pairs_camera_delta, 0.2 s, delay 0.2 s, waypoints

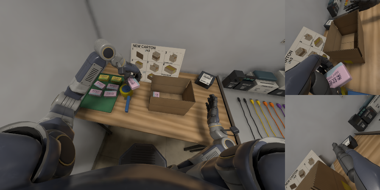R 348 43 576, -64 -64 43, 77 -53 36, 29, tips 55 104 75, 26 143 96, 5 153 102, -18 145 97, -40 123 85. L -60 -80 571, -9 60 79, -88 33 -35, 46, tips 14 -16 124, 21 -78 126, 4 -78 125, -13 -77 121, -28 -76 109. Base. Head 3 56. Camera 1435, 0 -56 -83

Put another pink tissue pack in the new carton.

R: position x=+0 y=+0 z=+0 rotation rx=-0.1 ry=+0.0 rz=+0.1 grip=-1 thumb thumb_x=+0 thumb_y=+0 thumb_z=+0 index index_x=+0 index_y=+0 index_z=+1 middle middle_x=+0 middle_y=+0 middle_z=+0 ring ring_x=+0 ring_y=+0 ring_z=+0 little little_x=+0 little_y=+0 little_z=-1 | L: position x=+140 y=-8 z=+6 rotation rx=-0.6 ry=+13.3 rz=+19.2 grip=-15 thumb thumb_x=+0 thumb_y=-28 thumb_z=-7 index index_x=+0 index_y=+14 index_z=-3 middle middle_x=+0 middle_y=+9 middle_z=-2 ring ring_x=+1 ring_y=+4 ring_z=-1 little little_x=+0 little_y=+2 little_z=+0 | base forward=+0 left=+0 turn_left=+0.0 | head pan=+0.6 tilt=-0.7
